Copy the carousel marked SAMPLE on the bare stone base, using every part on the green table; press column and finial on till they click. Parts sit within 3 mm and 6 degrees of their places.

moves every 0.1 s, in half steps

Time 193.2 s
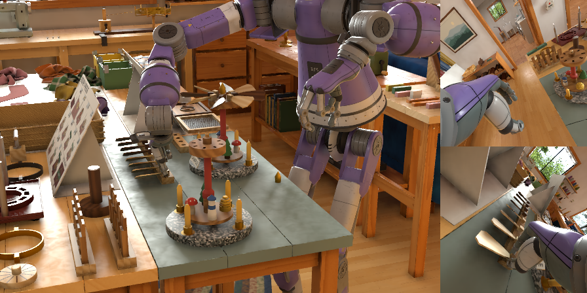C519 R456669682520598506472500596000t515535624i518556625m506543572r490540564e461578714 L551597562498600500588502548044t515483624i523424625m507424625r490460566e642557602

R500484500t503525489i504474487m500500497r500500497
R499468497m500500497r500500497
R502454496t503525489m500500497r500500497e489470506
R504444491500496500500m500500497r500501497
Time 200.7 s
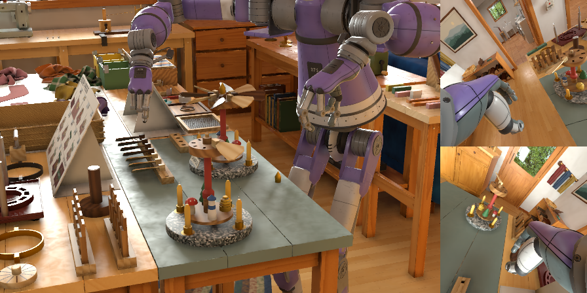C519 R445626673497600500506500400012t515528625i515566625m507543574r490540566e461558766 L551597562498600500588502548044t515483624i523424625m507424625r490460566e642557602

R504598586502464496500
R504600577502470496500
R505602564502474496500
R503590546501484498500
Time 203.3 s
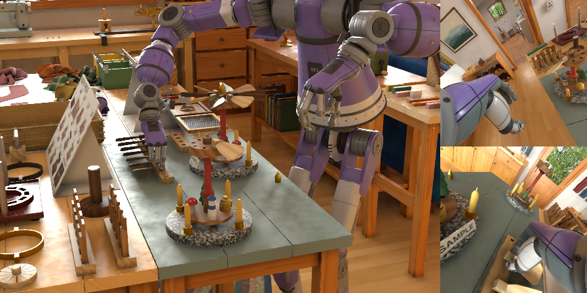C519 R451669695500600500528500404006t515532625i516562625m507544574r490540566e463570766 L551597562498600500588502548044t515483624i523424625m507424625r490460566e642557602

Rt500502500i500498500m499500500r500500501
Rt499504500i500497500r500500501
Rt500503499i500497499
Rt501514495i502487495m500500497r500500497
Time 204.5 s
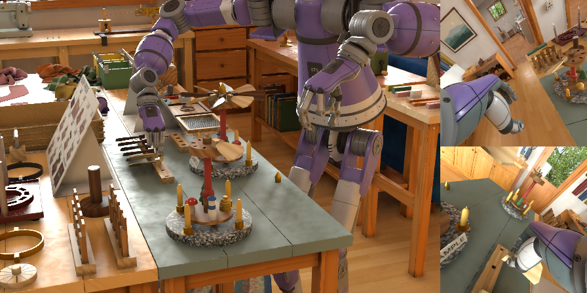C519 R451654689500600500530500405000t515537623i516558624m506544567r490541559e463566769 L551597562498600500588502548044t515483624i523424625m507424625r490460566e642557602

R489418405497492501500e475480449
R491422390497490501500m500500497
R499426387499490502500m500501498r500501499
R508426387499490502500
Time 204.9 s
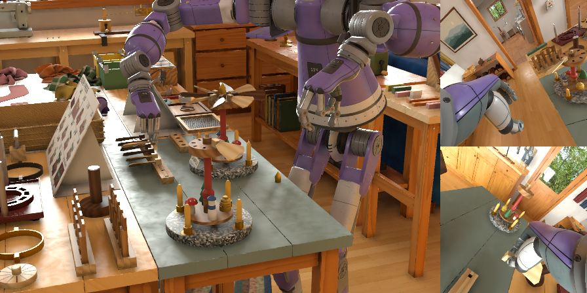C519 R450638667499600499536500407000t515537623i516558624m506544563r490542556e458562756 L551597562498600500588502548044t515483624i523424625m507424625r490460566e642558602

R523426394497488501500
R536424393497488501500e487472419
R548426397497488501500e491466419
R554426397497488501500e496466414
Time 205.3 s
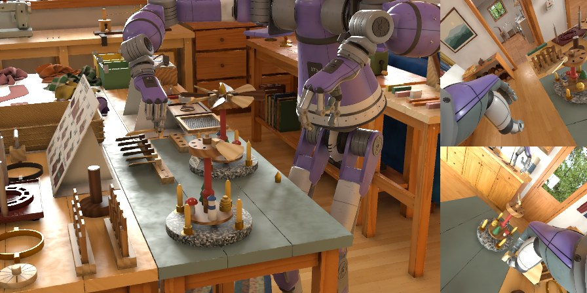C519 R458622645498600497545498411000t515537623i516558624m506545563r490542556e455557739 L551597562498600500588502548044t515483624i523424625m507424625r490460566e642557602

R557436401497490501500e502474415
R557436396497490503500e508474407
R559440393497490501500e516474399
R558446390497490501500e524478396
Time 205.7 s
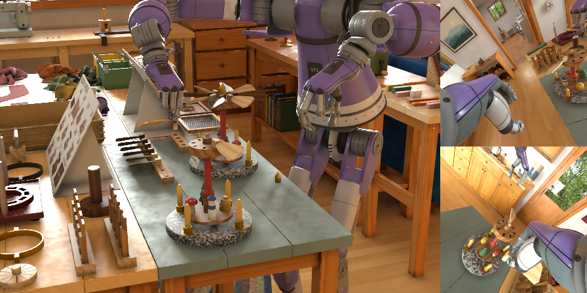C519 R470610623498600496551497414000t515537623i516558624m506545563r490542556e457551720 L551597562498600500588502548044t515483624i523424625m507424625r490460566e642557602

R559454388497492501500e534484394
R557468392497494501500e541492393
R546500415e537506416
R531530442497498501500e528520440
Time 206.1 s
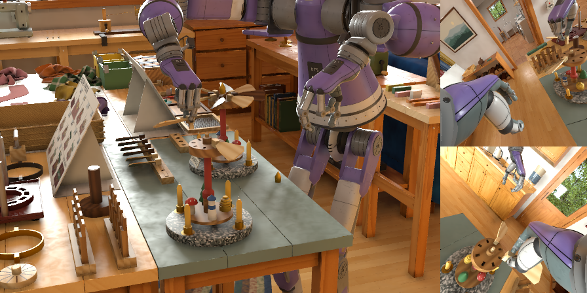C519 R481606603498600495554497416000t515537623i516558625m506545563r490542556e464549699 L552597562498600500588502548044t515483624i523424625m507424625r490460566e642557602

R514542469
R503538488
R498522499
hold
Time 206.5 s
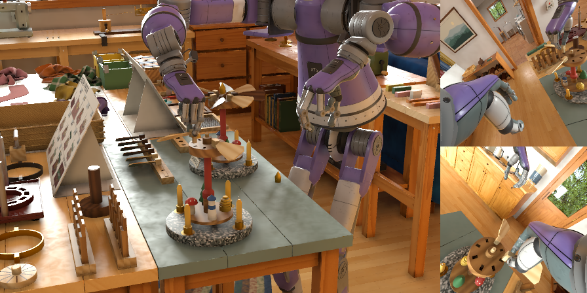C519 R482612600498600494555496416000t515537623i516558625m506545563r490542556e466554694 L551597562498600500588502548044t515483624i523424625m507424625r490460566e642557602

hold
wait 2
R500502500501502498500
R501506503503504495500
R501508503503504495500
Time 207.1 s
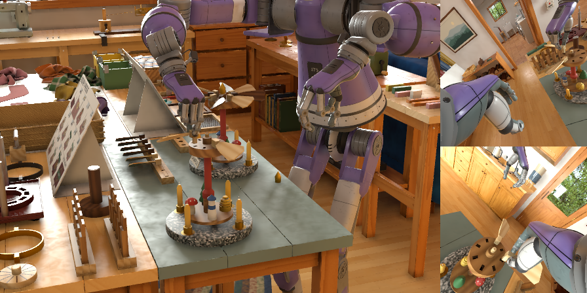C519 R482612601499600495554496416000t515537623i516558625m506545563r490542556e466554695 L551597562498600500588502548044t515483624i523424625m507424625r490460566e642557602

R499506502
R500506500t504524489m500500499r500501499
R500506500
R500506500
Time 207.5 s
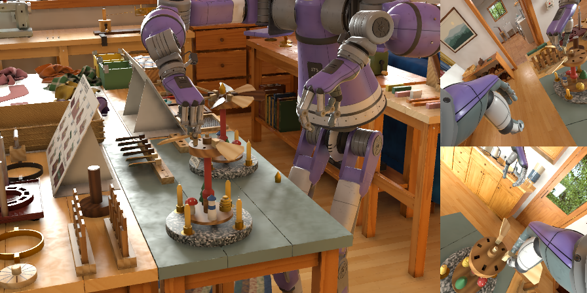C519 R482614601500600495553496415000t516537623i516558625m506545563r490543556e466555695 L551597562498600500588502548044t515483624i523424625m507424625r490460566e642557602

R500506500
R500508500
R500510500
R500510500
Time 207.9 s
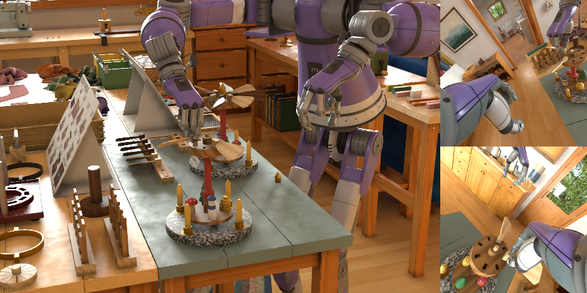C519 R482616601500600495553496415000t516537623i516558625m506545562r490543555e466556695 L551597562498600500588502548044t515483624i523424625m507424625r490460566e642557602

R500510500
R500512500
R500512500
R500510500
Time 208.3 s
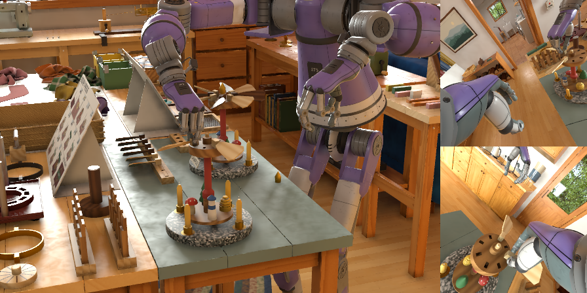C519 R482618601500600495553496415000t516537623i516558625m506545562r490543555e466557694 L551597562498600500588502548044t515483624i523424625m507424625r490460566e642557602

hold
hold
Rt503518493i503482492
R500502500500502500500t501506498i501494498
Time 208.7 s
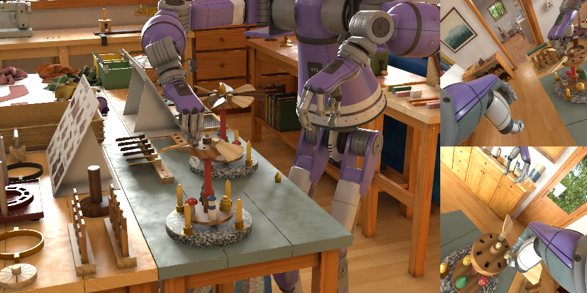C519 R482618601500600495553496415000t516537623i517558625m506545562r490543555e466558694 L551597562498600500588502548044t515483624i523424625m507424625r490460566e642557602

Rt500499500i500501500
Rt500499500
Rt500498500i499501500
Rt500498500i499502500
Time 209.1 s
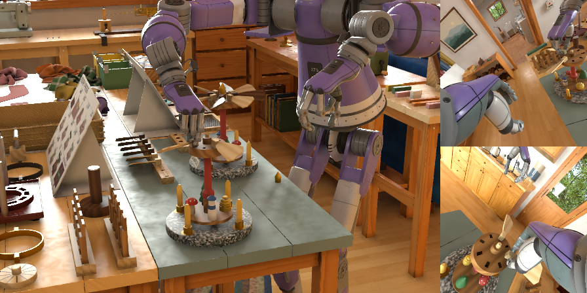C519 R482619601500600495552496415003t515535624i516561625m506545562r490543555e466558695 L551597562498600500588502548044t515483624i523424625m507424625r490460566e642557602

Rt501496500i500504500
R500488500t500497500
R500472500t500496500i500502500m500500502r500498504
R500458500t499496500i499501500m500498507r500499505e498472504
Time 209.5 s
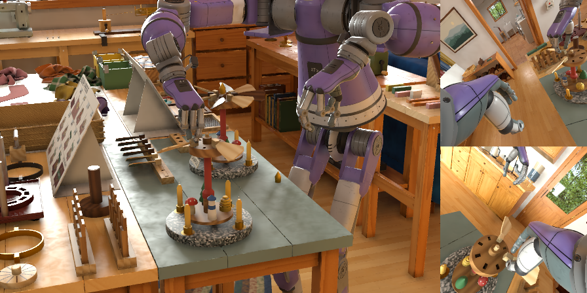C519 R482615601500600495552496415009t516531624i516564625m506545563r490542557e466556695 L551597562498600500588502548044t515483624i523424625m507424625r490460566e642557602

R497452503t499497501m500498508r500499505e497468505
R488434512500512500500i499501501m500500504r500499506e490452526
R475414526499528502500m500500502r500499505e483430545
R459406545497544505500m500500502r500499504
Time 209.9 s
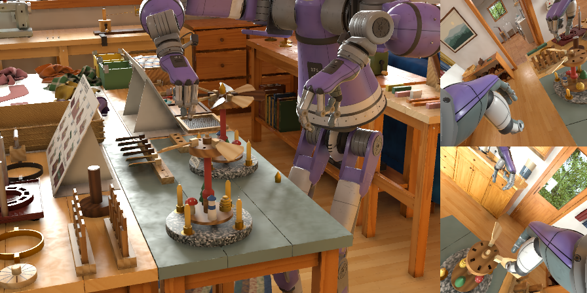C519 R478600604498600495540496409011t515528625i515566626m506543570r490541564e464546700 L551597562498600500588502548044t515483624i523424625m507424625r490460566e642557602

R445410562499554506500m500499504
R434416575499562506500m500500502
R432426581501566507500m500500502r500500501e504414586 Le500502500
R433440588503572508500m500501502
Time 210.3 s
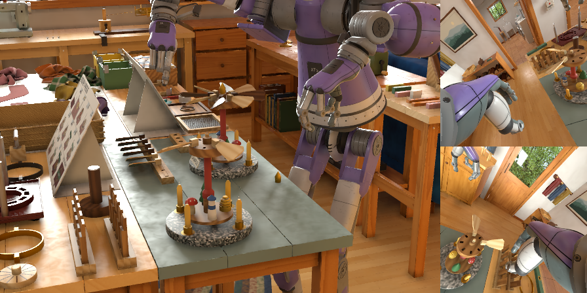C519 R464583620491599496496496400011t515528625i515566626m507542573r490540566e462527718 L551597562498600500588502548044t515483624i523424625m507424625r490460566e642558602

R433450597503576508500e508452579
R439468604505580509500e497488573
R446482607507580508500e490512559
R452498608507580508500e494510546
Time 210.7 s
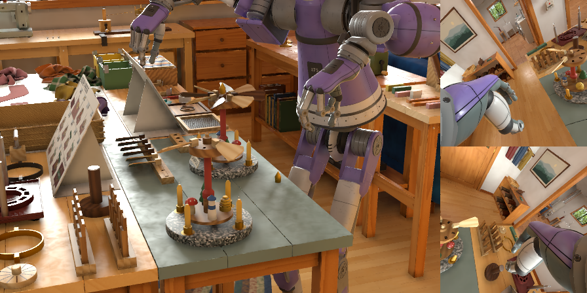C519 R452577643486599506443497418011t515528625i515566626m507543574r490540566e462523734 L551597562498600500588502548044t515483624i523424625m507424625r490460566e642558602

R460512609510582507500e493516534
R467530608511584505500e491522520
R476548604512584503500e492518507
R484564596512582503500e494512493
